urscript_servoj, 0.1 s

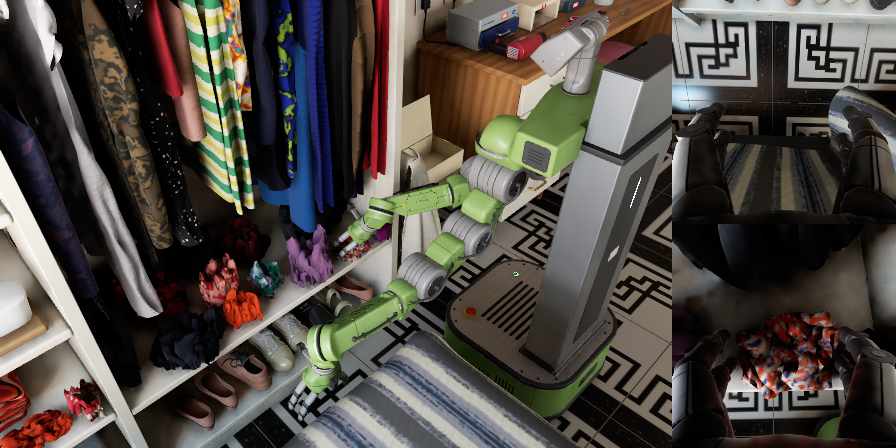R joints -62 49 20 18 124 86 -47, 495 334 30, 54 0 -84, -1 -100 0, 119, tips 18 -68 147, 18 67 147, -18 68 147, -18 -67 147. L joints 89 36 28 33 151 120 142, 143 773 15, 19 0 -98, 0 -100 0, 126, tips 18 74 147, 18 -74 147, -18 -74 147, -18 74 147. Torso joints 289. Camera -544 1252 1262, 59 -49 -64, -67 -75 -5
servoj([-1.0886, 0.8494, 0.3475, 0.3161, 2.1723, 1.5036, -0.8143]) # right
rq_move(15) # right
set_thumb([0.018, -0.068, 0.147]) # right
set_index([0.018, 0.067, 0.147]) # right
set_middle([-0.018, 0.068, 0.147]) # right
set_ring([-0.018, -0.067, 0.147]) # right
servoj([1.5473, 0.6264, 0.4974, 0.5830, 2.6281, 2.0905, 2.4795]) # left
rq_move(0) # left
set_thumb([0.018, 0.074, 0.147]) # left
set_index([0.018, -0.074, 0.147]) # left
set_middle([-0.018, -0.074, 0.147]) # left
set_ring([-0.018, 0.074, 0.147]) # left
set_torso([0.289])

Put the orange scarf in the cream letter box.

servoj([-1.0883, 0.8434, 0.3523, 0.3196, 2.1721, 1.5030, -0.8140]) # right
